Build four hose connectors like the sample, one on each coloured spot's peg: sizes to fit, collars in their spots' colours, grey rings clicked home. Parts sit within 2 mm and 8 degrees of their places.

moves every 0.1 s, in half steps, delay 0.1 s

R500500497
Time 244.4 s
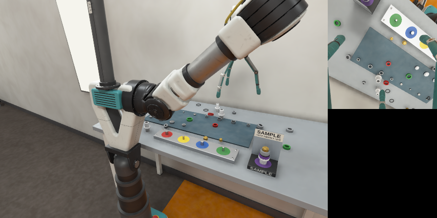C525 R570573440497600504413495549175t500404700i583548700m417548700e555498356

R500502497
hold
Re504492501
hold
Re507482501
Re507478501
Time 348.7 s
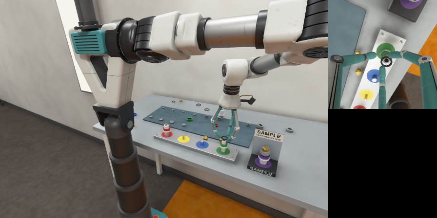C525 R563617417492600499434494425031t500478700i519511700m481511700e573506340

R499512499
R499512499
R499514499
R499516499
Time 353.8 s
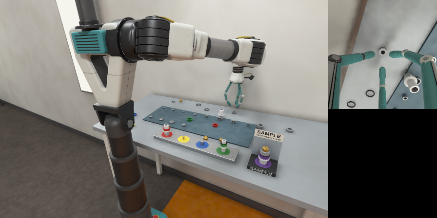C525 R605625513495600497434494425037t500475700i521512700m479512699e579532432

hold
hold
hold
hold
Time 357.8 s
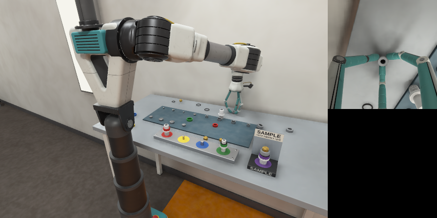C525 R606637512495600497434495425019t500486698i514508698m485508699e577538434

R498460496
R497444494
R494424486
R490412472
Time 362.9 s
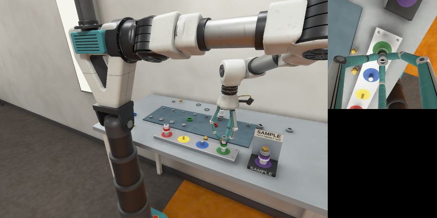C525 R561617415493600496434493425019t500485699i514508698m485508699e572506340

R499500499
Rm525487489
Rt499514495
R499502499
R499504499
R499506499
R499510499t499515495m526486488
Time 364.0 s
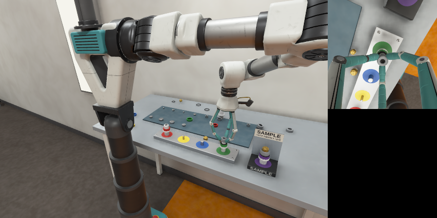C525 R561619415493600496434493425019t500485699i514508699m486508699e573507340

R499510499
R499508499
hold
hold
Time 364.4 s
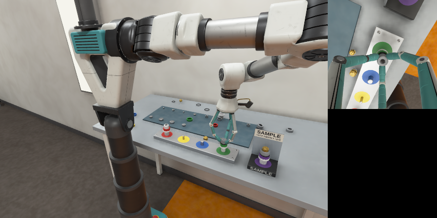C525 R561620415493600496434493425019t500485699i514508699m486508698e573507341

hold
R500504497
R500508497
R499510499
R499512499i477489490m526485488
R499512499
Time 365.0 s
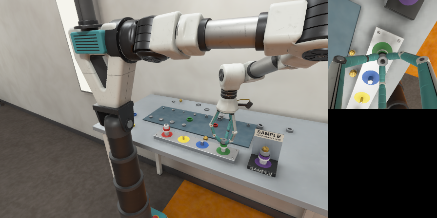C525 R561621415493600497434493425019t500485699i514508698m486508698e573507341

hold
R500512497t499517495i475488490m527485488
Rt499518494i474487489m528484487
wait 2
R500508497
R500504497
R499502499
R499498499
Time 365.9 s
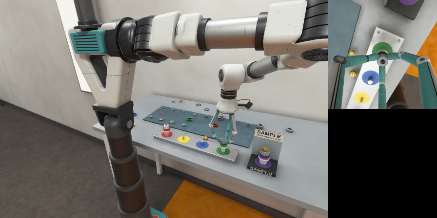C525 R561621415493600497434493425019t500485699i514508698m486508698e573507341

R500498497
R500496497
Rt499513496i480491493m523487490
Rt499512496i481492493m521488490
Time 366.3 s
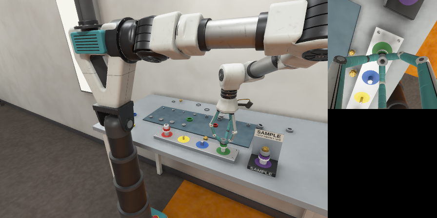C525 R561620415493600496434493425015t500486698i512507698m487507698e573507341

Rt499512496
Rt499512496m521488491
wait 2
R499502499
R499504499
R499506499
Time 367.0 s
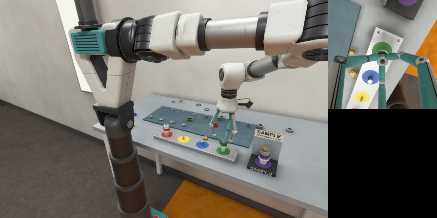C525 R561620415493600496434493425016t500486698i512507698m487507698e573507341

R499506499t499510497i485493494m518490492
Rt499510497
Rt500507498i489495496m514492495
Rt500502499i496498499m505497498
Rt500499500i500501500m499500500
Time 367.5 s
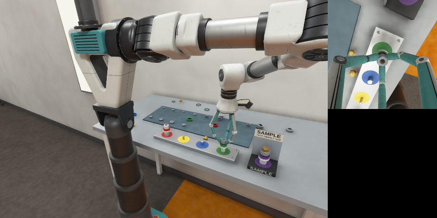C525 R561621415493600496434493425016t500486698i513507698m487507698e573507341

Rt500499500i501501500m499501500
Rt500499500i501501500m499501500
Rt500498500i502501500m499501500
Rt500493500i505503500m495503500
Rt500491501i507504501m493504501
hold
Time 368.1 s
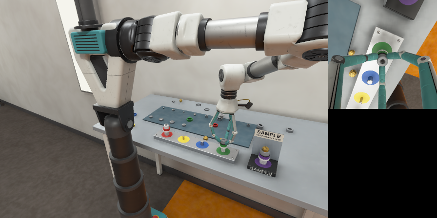C525 R561621415493600496434493425025t500481699i516509698m483509698e573507341

Ri504502501m497502501
Rt500499500
Rt500499500i501501500m499501500
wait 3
R500492500
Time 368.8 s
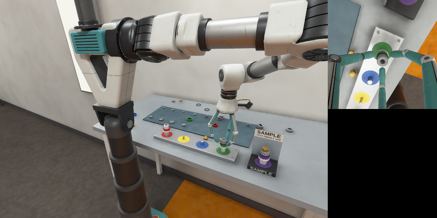C525 R561621415493600496434493425040t500474699i522513699m477513699e573507341

R500480500
R503462503
R507452510
R525456531
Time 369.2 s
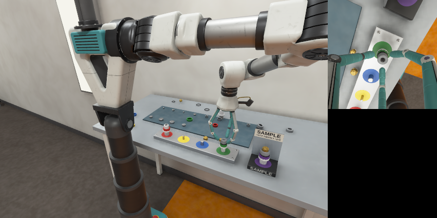C525 R561617415493600496434493425040t500474699i522513699m477513699e573506340

R545468555t500503500i498499500m502499500
R563484577t500505500i496498500m504498500
R575496590t500504500
R578502596t500503499i495497499m504498499
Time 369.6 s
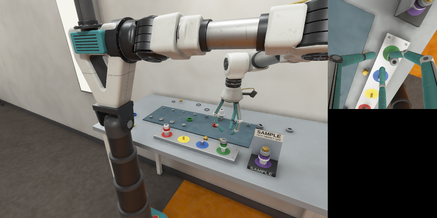C525 R568612424493600496434493425033t500478699i520512699m480512699e575508344

R580506596501500499500t500509498i489493497m511494497
R586508587t500499500i500500501m500500501
R594512575t500497501i504502501
R603514551501500496500m495503502
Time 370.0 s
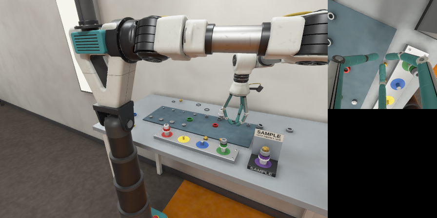C525 R582613439493600496434492425023t500481699i515508699m485509699e582514356

R609516529
R614518507
R617522491
R620524482503500497500
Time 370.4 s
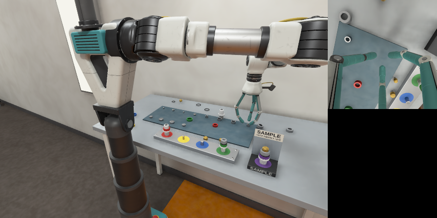C525 R599616444494600496434493425030t500479699i519511699m482511700e584517364

R621524478
R615526475
R604526476
R585530478
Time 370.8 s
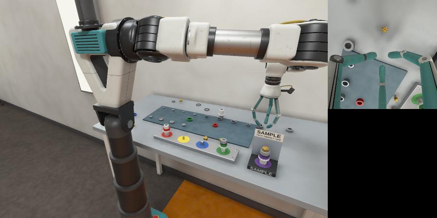C525 R619620441494600497434494425030t500479699i519511699m482511700e585518366

R564532480
R540528483501500496500
R524522489
hold
